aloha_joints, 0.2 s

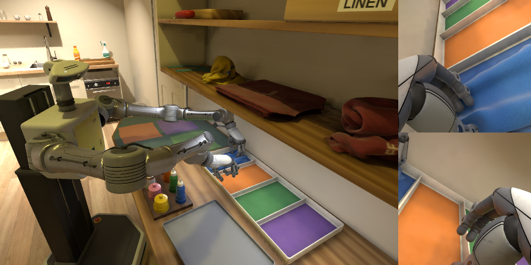R joints 94 51 -90 93 -130 43 -110, 740 -68 82, 29 9 -95, 91 28 31, 38, tips 14 23 134, 25 78 135, 7 78 136, -11 43 72. L joints 63 40 -41 69 76 -67 -17, 816 211 23, 0 0 -100, -67 74 0, 26, tips 15 -30 134, 26 -72 135, 7 -72 135, -11 -43 71. Torso joints 577. Base. Camera 620 -846 699, -1 89 -46, 100 2 2
[1.106, 0.691, -0.721, 1.201, 1.330, -1.172, -0.291, 0.25, 0.015, -0.030, 0.134, 0.026, -0.072, 0.135, 0.007, -0.072, 0.135, -0.011, -0.043, 0.071, 1.638, 0.891, -1.574, 1.631, -2.278, 0.752, -1.914, 0.37, 0.014, 0.023, 0.134, 0.025, 0.078, 0.135, 0.007, 0.078, 0.136, -0.011, 0.043, 0.072, 0.577, 0.000, 0.000, 0.000]

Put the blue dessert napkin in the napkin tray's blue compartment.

[1.108, 0.691, -0.721, 1.200, 1.330, -1.173, -0.290, 0.25, 0.015, -0.030, 0.134, 0.026, -0.072, 0.135, 0.007, -0.072, 0.135, -0.011, -0.044, 0.071, 1.638, 0.891, -1.574, 1.631, -2.278, 0.752, -1.914, 0.37, 0.014, 0.023, 0.134, 0.026, 0.078, 0.135, 0.007, 0.077, 0.135, -0.011, 0.043, 0.072, 0.577, 0.000, 0.000, 0.000]
